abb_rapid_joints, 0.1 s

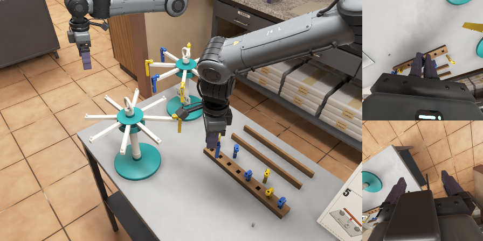R joints 29 -1 -4 74 -1 -98 5, 608 -210 1024, 9 0 -100, 0 -100 0, 94. L joints 81 65 -116 115 -59 -16 -64, 347 339 991, 0 -2 -100, -33 -94 2, 12. Torso joints 699. Base. Camera 643 820 1594, -28 -68 -68, -92 39 0
T_ROB_R: MoveAbsJ [28.7,-1.5,-3.6,74.4,-0.7,-97.8,4.6], vmax, fine, tool0;
T_ROB_R: g_MoveTo 94.0;
T_ROB_L: MoveAbsJ [80.6,65.4,-115.9,114.7,-58.9,-16.4,-64.3], vmax, fine, tool0;
T_ROB_L: g_MoveTo 11.7;
Set_torso [699.0];
Set_base [0.0,0.0,0.0];

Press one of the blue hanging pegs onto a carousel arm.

T_ROB_R: MoveAbsJ [28.8,-1.5,-3.6,74.7,-0.7,-98.2,4.5], vmax, fine, tool0;
T_ROB_L: MoveAbsJ [87.2,59.9,-116.7,110.8,-62.2,-10.0,-79.1], vmax, fine, tool0;
T_ROB_L: g_MoveTo 0.0;
Set_torso [696.3];
Set_base [0.0,0.1,0.0];
